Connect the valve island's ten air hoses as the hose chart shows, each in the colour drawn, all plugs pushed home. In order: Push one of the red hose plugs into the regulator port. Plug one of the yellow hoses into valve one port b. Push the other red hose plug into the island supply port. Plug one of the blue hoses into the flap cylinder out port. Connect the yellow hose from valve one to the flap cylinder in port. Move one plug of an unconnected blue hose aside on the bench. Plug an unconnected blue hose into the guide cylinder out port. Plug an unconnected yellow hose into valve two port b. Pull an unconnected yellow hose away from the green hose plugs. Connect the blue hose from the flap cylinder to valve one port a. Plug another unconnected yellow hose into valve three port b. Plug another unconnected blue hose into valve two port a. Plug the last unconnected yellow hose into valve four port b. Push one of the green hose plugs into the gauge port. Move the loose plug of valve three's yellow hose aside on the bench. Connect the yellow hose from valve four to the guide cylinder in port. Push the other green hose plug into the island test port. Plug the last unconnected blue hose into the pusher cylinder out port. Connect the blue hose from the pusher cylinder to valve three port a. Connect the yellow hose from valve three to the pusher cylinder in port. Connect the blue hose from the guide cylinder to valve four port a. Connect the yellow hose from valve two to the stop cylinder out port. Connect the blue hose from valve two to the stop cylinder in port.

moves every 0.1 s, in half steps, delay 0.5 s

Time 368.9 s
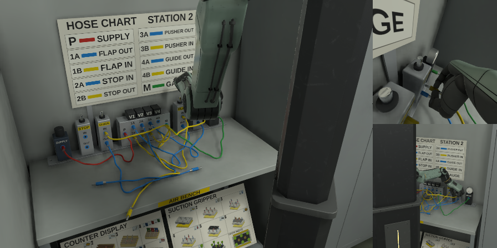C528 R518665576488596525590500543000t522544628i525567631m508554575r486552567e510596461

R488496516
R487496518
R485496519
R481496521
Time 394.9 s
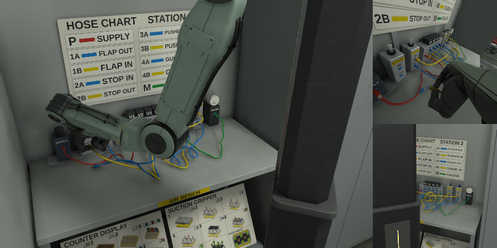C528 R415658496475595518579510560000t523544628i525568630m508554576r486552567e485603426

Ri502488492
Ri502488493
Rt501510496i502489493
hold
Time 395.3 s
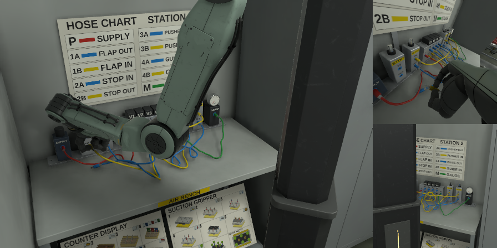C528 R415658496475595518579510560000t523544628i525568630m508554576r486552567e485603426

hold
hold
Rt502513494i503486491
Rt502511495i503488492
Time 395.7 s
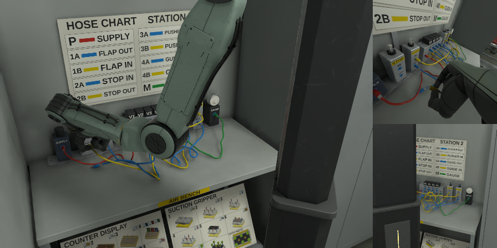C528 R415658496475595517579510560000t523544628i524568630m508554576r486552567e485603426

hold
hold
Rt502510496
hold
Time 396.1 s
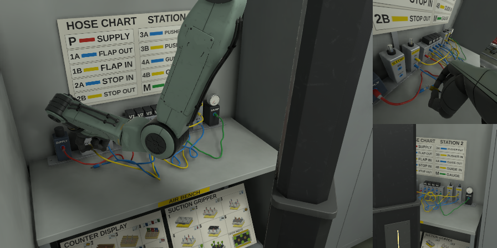C528 R415658496475595517579510560000t523544628i525568630m508554576r486552567e485603426

hold
hold
hold
hold
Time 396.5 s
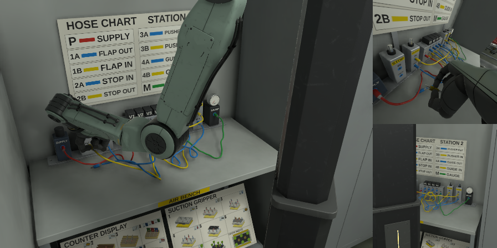C528 R415658496475595518579510560000t523544628i527568630m508554576r486552567e485603426

hold
hold
hold
hold
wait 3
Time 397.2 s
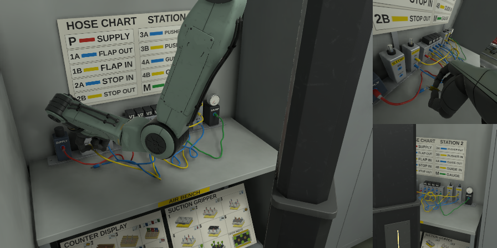C528 R415658496475595517579510560000t523544628i527568630m508554576r486552567e485603426

hold
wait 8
Rt503510496
hold
hold
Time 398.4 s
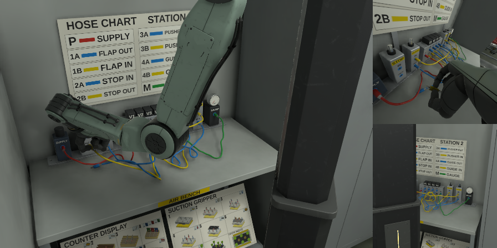C528 R415658496475595517579510560000t523544628i527568630m508554576r486552567e485603426

hold
hold
hold
hold
hold
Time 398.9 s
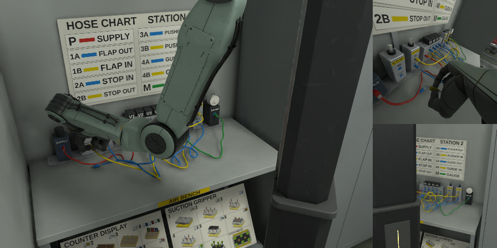C528 R415658496475595517579510560000t523544628i527568630m508554576r486552567e485603426

hold
hold
hold
hold
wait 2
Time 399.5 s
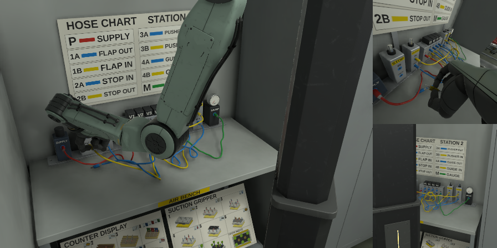C528 R415658496475595517579510560000t523544628i527568630m508554576r486552567e485603426

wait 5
Rt504510496
hold
hold
hold
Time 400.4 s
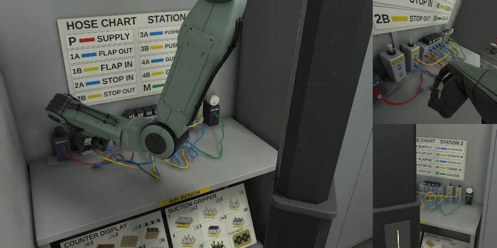C528 R415658496475595517579510560000t523544628i527568630m508554576r486552567e485603426

hold
R500504500
R500516500e499516502
R500534500e499534502
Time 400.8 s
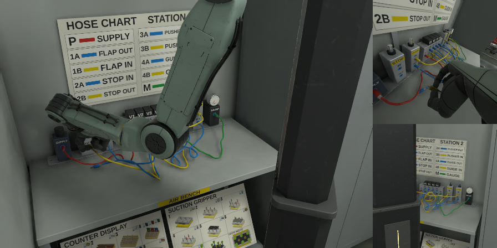C528 R415658496475595518579510560000t525544628i527568630m508554576r486552567e485603426

R500546500e499542502
R500550500e499540502
R500544500e499538502
R500536500e499538502
R500526500e499540502
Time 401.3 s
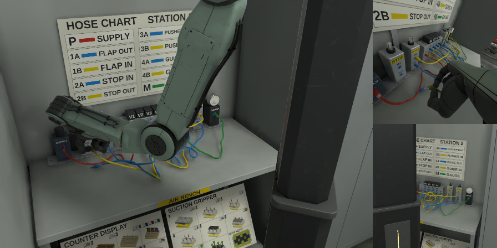C528 R415662496475595517579510560000t525544628i527568630m508554576r486552567e485607426

Re499524502
hold
Rt502511495i500487491
Rt502510496i500488492
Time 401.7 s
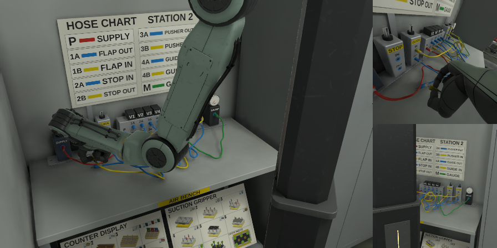C528 R415672496475595517579510560000t525544628i527568630m508554576r486552567e485616426

Ri501489493
hold
hold
hold
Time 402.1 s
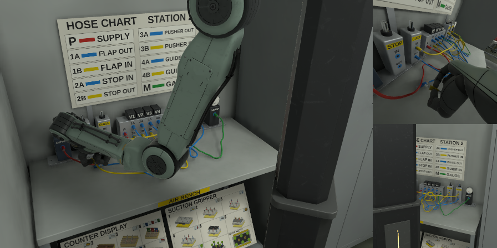C528 R415673496475595517579510560000t525544628i525568630m508554576r486552567e485619426

hold
hold
R495500509500504500500
R491502520500510500500
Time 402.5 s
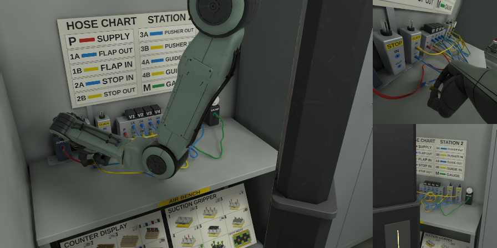C528 R415673496475595517579510560000t525544628i525568630m508554576r486552567e485619426

R483502534498514499500
R478504547498518499500
R473504556498520499500t502511495i503488492
R473506556498520499500t502514494i503485490
R475510552497514501500t502516492i504483488
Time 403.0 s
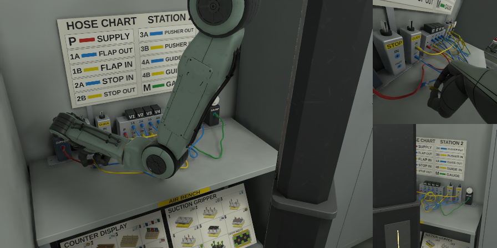C528 R414673498475595518581510558000t525544628i525568630m508554576r486552567e482617428

R479512545499508502500t502519490i502480485
R483512538t503521488i503478483
R487510532t504524486i505477482
R491508520t504523487
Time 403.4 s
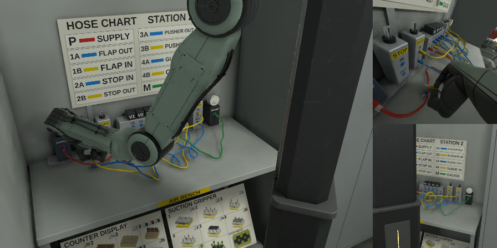C528 R409674508478596520588510547000t525544628i526568630m508554576r486552567e469609438

R494504510
R498502503t503521488i505478483
Rt502517491i504481486m500500499r500501499
Rt502513494i504484489m500501497r500501498
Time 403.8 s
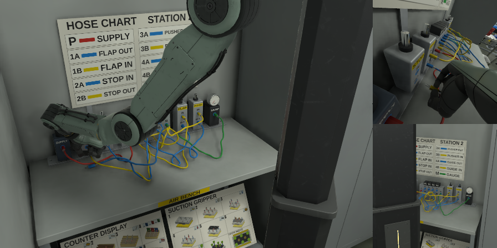C528 R405677518479596520590511542000t524544628i525568630m508554576r486552567e461602445

Rt501511496i502486491m500501498
Rt501508497i503489493
Rt501510496i500487491m500499501r500500501
Rm500499502
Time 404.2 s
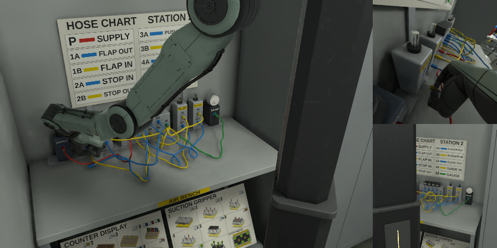C528 R404678520479596521590511542000t524544628i525568630m508554576r486552567e460600447

Rt503510496i499488492r500499501
Ri501488492
R499500502
R497498505501504498500
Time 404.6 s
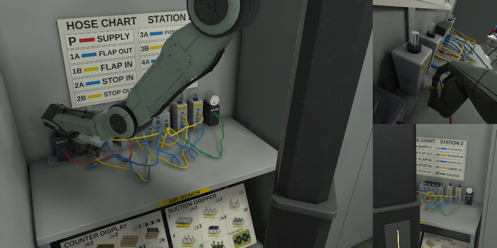C528 R404678520479596521590511542000t523544629i531568630m508555573r487553566e460601447

R495496509501508498500t502511495
R492496509t502514493i503485490
R494498510498502499500t502510495i503488492
R495498513t502509496
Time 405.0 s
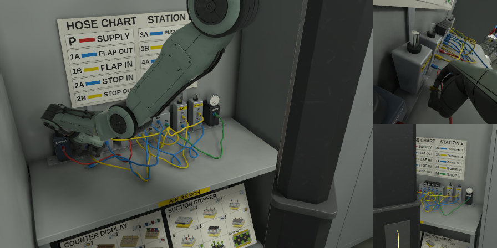C528 R404678520479596521590511542000t524544629i524568630m508554575r487552567e460600447

R495498513
R492498514t502511495i500487491
R487496515t503514493i501484489
R486496517t504517492i504483488
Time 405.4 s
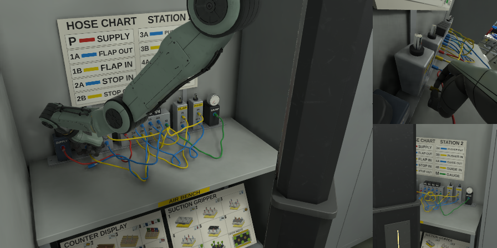C528 R403678522480596522592510539000t524544629i526568630m508554575r487552567e456596449

R487498518t504519490i504481486
R486496520t504521489i505479484
R483496522t505523487i506476482
R482496524t504524485i505477485
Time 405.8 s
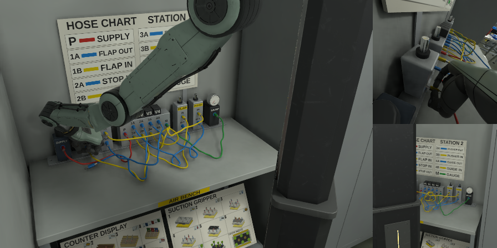C528 R402678524481596521592510538000t523544628i524568630m508554575r487552567e453592452

R484494521e458422533
R486492517i505476484e471444523
Re490476510
hold
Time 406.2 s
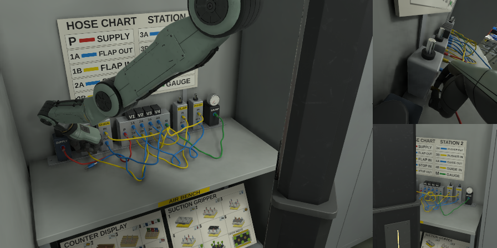C528 R400678526481596521592509538000t522545627i525569630m508554575r487552567e448584456

hold
hold
R491498508e518534489
R494498506e534566476
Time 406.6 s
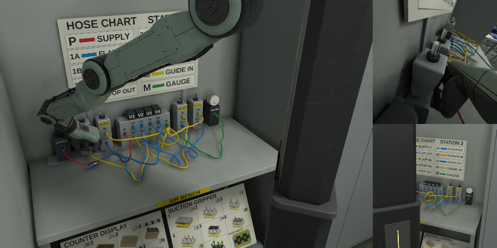C528 R400678528481596521592510538000t518546627i524570630m508554575r487552567e442573461

R499498502
R501500498
R505502496
R506502494t505518489i503481488
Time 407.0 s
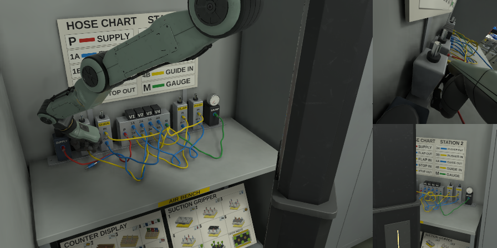C528 R400678528481596521592510538000t518546627i525570630m508554575r487552567e443576460

R506502494t501506497i501493497
Rt499500500i499500500
Rt499500500i499501500
R503502495t499500500
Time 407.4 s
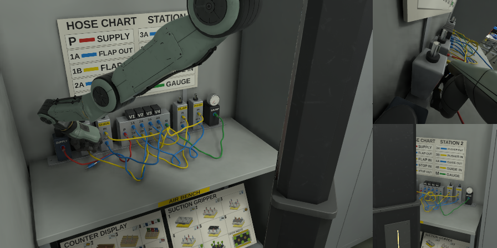C528 R400678528481596521592510538000t519546627i525569630m508554575r487552567e450587455

Rt499500499i500501499
Rt499497499i500503499
Ri500503500
Rt500497499
